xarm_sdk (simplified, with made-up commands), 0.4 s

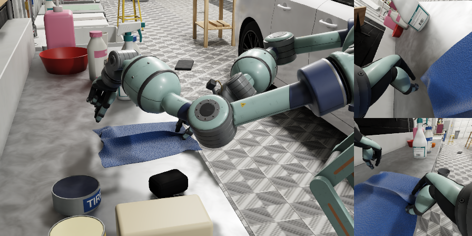R 531 199 914, 36 47 -80, 79 -61 0, 23, tips 16 20 124, 16 73 125, 6 44 67, -10 41 59. L 748 309 955, 24 30 -92, -79 61 -1, 4, tips 15 -33 124, 16 -59 124, 6 -44 74, -10 -41 66. Camera -75 1180 1419, 50 -78 -37, -85 -53 -1
right.set_servo_cartesian([531.4, 199.4, 913.8, -179.7, -36.4, 52.4])
right.set_gripper_position(203)
right.move_thumb(16.2, 20.3, 124.3)
right.move_index(15.8, 72.8, 125.1)
right.move_middle(6.4, 43.8, 66.6)
right.move_ring(-10.1, 41.1, 59.0)
left.set_servo_cartesian([748.4, 308.7, 955.4, -179.5, 22.8, -127.6])
left.set_gripper_position(35)
left.move_thumb(15.1, -32.6, 123.7)
left.move_index(15.8, -59.4, 124.4)
left.move_middle(6.0, -43.5, 74.0)
left.move_ring(-9.9, -40.7, 65.8)

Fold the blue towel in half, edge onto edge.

right.set_servo_cartesian([531.7, 199.7, 914.1, -179.6, -36.4, 52.4])
right.set_gripper_position(363)
right.move_thumb(15.1, 5.9, 124.4)
right.move_index(15.4, 88.2, 125.5)
right.move_middle(6.4, 43.7, 73.5)
right.move_ring(-10.1, 40.2, 64.9)
left.set_servo_cartesian([761.0, 305.3, 940.4, -179.6, 21.0, -119.4])
left.set_gripper_position(50)
left.move_thumb(14.8, -32.4, 123.6)
left.move_index(15.1, -61.9, 125.0)
left.move_middle(5.5, -43.4, 74.0)
left.move_ring(-9.9, -40.8, 66.0)
